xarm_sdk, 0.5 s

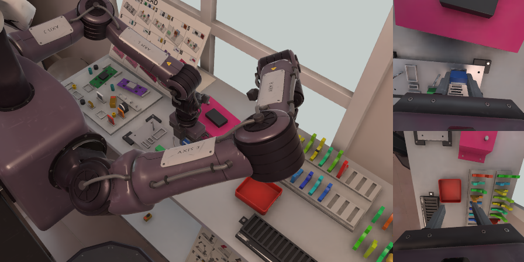R 524 -311 203, 0 1 -100, 99 13 0, 60. L 452 -55 49, 0 0 -100, 1 -100 0, 35. Base. Camera -72 -594 1038, 46 44 -77, 69 -73 0
right.set_servo_cartesian([524.2, -310.9, 202.9, 179.9, -0.3, 97.6])
right.set_gripper_position(466)
left.set_servo_cartesian([452.2, -55.0, 49.0, -179.9, 0.1, 0.7])
left.set_gripper_position(269)
base.move(0.0, 0.0, 0.0)

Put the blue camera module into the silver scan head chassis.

right.set_servo_cartesian([524.1, -310.8, 202.9, 179.9, -0.2, 97.6])
left.set_servo_cartesian([451.3, -52.8, 47.9, -179.9, 0.1, 0.7])
left.set_gripper_position(191)
base.move(-0.1, 0.2, 0.0)
